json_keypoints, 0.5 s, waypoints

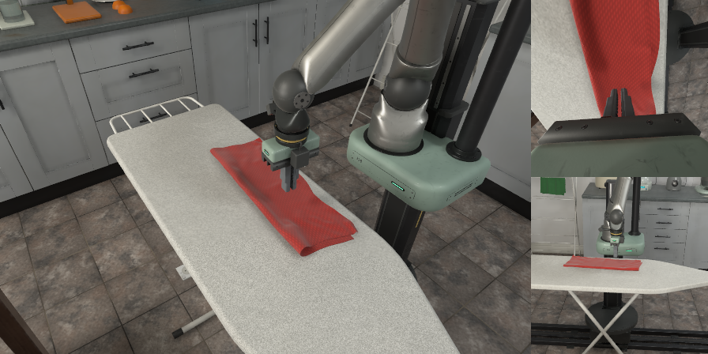R 447 42 950, -1 0 -100, -100 10 1, 6. Base. Camera 852 531 1491, -44 -63 -64, -82 57 1
{"arm": {"points": [448.3, 41.9, 1070.0, 459.4, 40.6, 949.8, 433.9, 43.2, 950.2]}, "base": [0.0, 0.0, 0.000]}

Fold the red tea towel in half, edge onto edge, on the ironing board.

{"arm": {"points": [477.3, 138.1, 1035.2, 491.4, 136.9, 915.3, 463.7, 139.7, 915.2]}, "base": [0.0, -0.1, 0.000]}
